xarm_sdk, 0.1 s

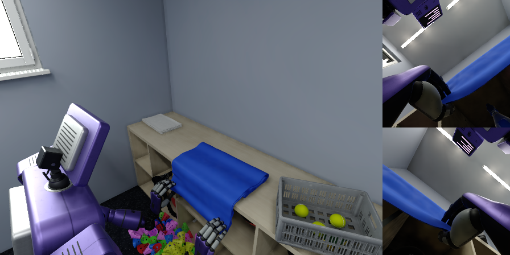R 794 -224 631, 95 0 30, -30 0 95, 31, tips 26 53 218, 37 110 220, 7 110 220, -22 111 213, -48 115 191. L 794 265 612, 95 1 32, 32 0 -95, 31, tips 26 -53 218, 37 -111 219, 7 -111 219, -22 -111 212, -48 -115 191. Camera 105 -878 1757, 55 71 -43, 77 -63 -4
right.set_servo_cartesian([793.9, -223.8, 631.5, 72.6, -0.1, 89.8])
right.set_gripper_position(156)
right.move_thumb(26.1, 53.1, 217.7)
right.move_index(36.8, 110.1, 219.7)
right.move_middle(6.8, 110.2, 219.5)
right.move_ring(-21.9, 111.2, 212.8)
right.move_little(-48.4, 114.7, 191.2)
left.set_servo_cartesian([793.9, 265.3, 612.1, -71.5, 0.0, -89.6])
left.set_gripper_position(158)
left.move_thumb(25.9, -53.2, 217.6)
left.move_index(36.9, -110.7, 219.2)
left.move_middle(7.0, -110.6, 219.0)
left.move_ring(-21.8, -111.2, 212.5)
left.move_little(-48.3, -114.7, 191.3)

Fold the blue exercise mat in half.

right.set_servo_cartesian([791.2, -224.3, 632.0, 72.2, 0.1, 89.8])
right.set_gripper_position(127)
right.move_thumb(26.6, 59.1, 216.2)
right.move_index(36.8, 106.6, 218.7)
right.move_middle(6.8, 108.2, 218.5)
right.move_ring(-21.9, 104.2, 212.8)
right.move_little(-48.4, 107.7, 191.2)
left.set_servo_cartesian([791.7, 265.4, 613.0, -71.2, 0.0, -89.6])
left.set_gripper_position(143)
left.move_thumb(26.4, -58.2, 216.6)
left.move_index(36.9, -108.7, 218.7)
left.move_middle(6.9, -109.7, 218.5)
left.move_ring(-21.8, -106.2, 212.4)
left.move_little(-48.3, -109.7, 191.3)
